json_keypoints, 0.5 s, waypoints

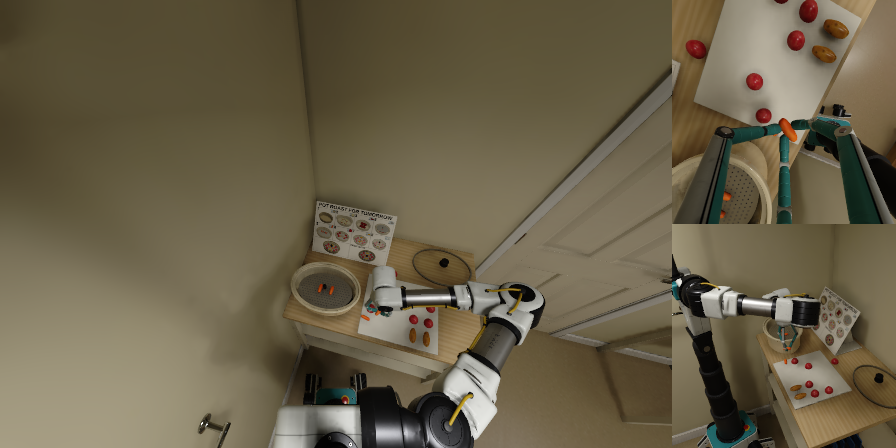R 390 -186 152, -2 -7 -100, -94 35 -1, 13, tips 0 -10 198, 17 9 200, -9 6 198. Base. Camera 49 -11 1195, 61 0 -79, 0 -100 -1
{"arm": {"points": [391.9, -178.2, 272.0, 405.4, -192.1, 152.4, 374.2, -180.6, 152.1], "thumb": [0.0, -10.1, 198.3], "index": [16.6, 8.7, 199.9], "middle": [-8.5, 5.6, 197.7]}, "base": [0.0, 0.0, 0.000]}

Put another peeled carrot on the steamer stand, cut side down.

{"arm": {"points": [462.5, -56.6, 275.8, 467.9, -70.3, 156.2, 448.0, -71.3, 157.1], "thumb": [1.0, -6.1, 196.4], "index": [1.6, -1.2, 193.9], "middle": [-2.6, 7.6, 195.9]}, "base": [0.1, 0.0, 0.000]}
